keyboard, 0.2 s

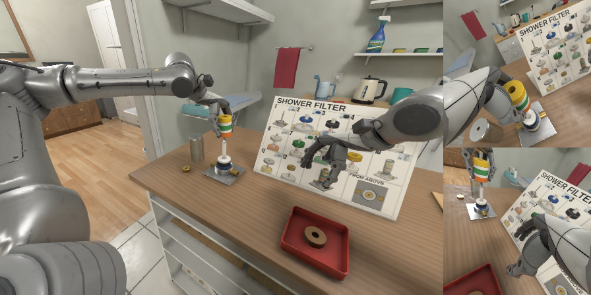R 252 277 375, -26 97 -2, -8 -1 100, 68, tips 12 9 134, 26 92 136, 7 93 136, -11 43 71. L 8 227 548, 22 96 -15, -58 0 -81, 38, tips 14 -22 134, 26 -76 136, 7 -76 135, -11 -47 60. Head 35 28. Camera 1281, 0 47 88, 100 0 0

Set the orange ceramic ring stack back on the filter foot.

L> f7 w1 x15 thumb 0 -1 0
